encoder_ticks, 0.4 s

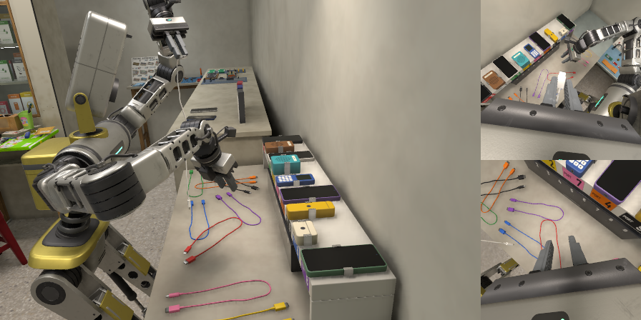R joints 112 47 -97 119 98 -63 20, 424 -76 190, 29 40 -87, 80 -60 0, 31. L joints 131 43 -52 90 123 -107 21, 304 142 531, 38 -55 -74, -82 -57 0, 15. Torso joints 329. Base. Camera 472 -953 610, -1 93 -37, 100 -1 -6
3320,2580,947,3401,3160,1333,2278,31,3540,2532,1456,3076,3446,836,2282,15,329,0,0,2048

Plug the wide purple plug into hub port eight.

3267,2471,967,3335,3202,1364,2128,31,3528,2610,1470,3092,3449,829,2247,0,331,0,0,2048
